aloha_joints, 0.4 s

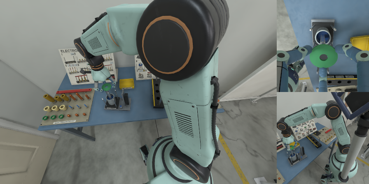R joints -26 17 93 -3 63 84, 441 215 1082, 1 1 -100, 55 -83 -1, 52, tips 0 -33 146, 31 18 146, -29 18 146. Torso joints 280. Base. Head -24 54. Camera 39 180 1520, 53 -24 -81, -41 -91 0
[-0.455, 0.289, 1.625, -0.056, 1.097, 1.460, 0.37, 0.000, -0.033, 0.146, 0.031, 0.018, 0.146, -0.029, 0.018, 0.146, 0.280, 0.000, 0.000, 0.000, -0.419, 0.948]

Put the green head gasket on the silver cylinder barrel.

[-0.462, 0.311, 1.621, -0.054, 1.076, 1.468, 0.26, 0.000, -0.026, 0.144, 0.022, 0.013, 0.144, -0.021, 0.013, 0.143, 0.280, 0.000, 0.000, 0.000, -0.419, 0.948]
